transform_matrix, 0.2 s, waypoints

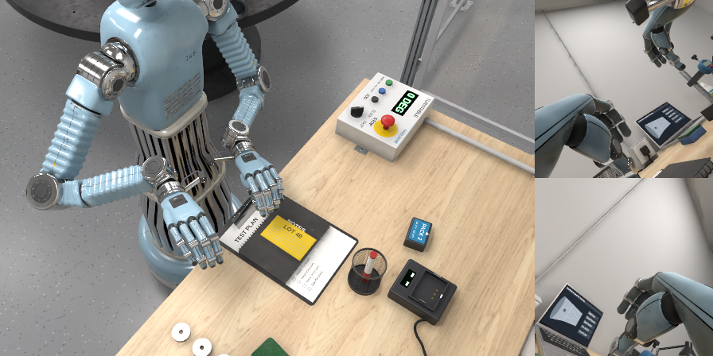R 519 -370 203, 64 -30 -71, 64 -30 71, 71, tips 16 46 128, 24 133 127, 6 133 127, -11 133 122, -27 136 107. L 493 -151 91, 61 -38 -70, -59 36 -72, 65, tips 16 -49 128, 25 -130 128, 7 -130 127, -11 -131 123, -28 -134 106. Camera 932 -711 1189, -35 47 -81, 81 59 -1
right matrix: 0.421 0.643 0.639 0.519 0.907 -0.297 -0.298 -0.370 -0.002 0.705 -0.709 0.203; gripper: 0.071; thumb: 0.016 0.046 0.128; index: 0.024 0.133 0.127; middle: 0.006 0.133 0.127; ring: -0.011 0.133 0.122; little: -0.027 0.136 0.107
left matrix: -0.526 -0.593 0.610 0.493 -0.851 0.365 -0.379 -0.151 0.002 -0.718 -0.696 0.091; gripper: 0.065; thumb: 0.016 -0.049 0.128; index: 0.025 -0.130 0.128; middle: 0.007 -0.130 0.127; ring: -0.011 -0.131 0.123; little: -0.028 -0.134 0.106

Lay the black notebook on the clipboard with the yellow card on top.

right matrix: 0.421 0.644 0.639 0.519 0.907 -0.298 -0.298 -0.370 -0.002 0.705 -0.709 0.203; ring: -0.011 0.134 0.122
left matrix: -0.525 -0.592 0.612 0.480 -0.851 0.364 -0.378 -0.134 0.001 -0.719 -0.695 0.124; gripper: 0.062; thumb: 0.016 -0.050 0.128; index: 0.025 -0.129 0.128
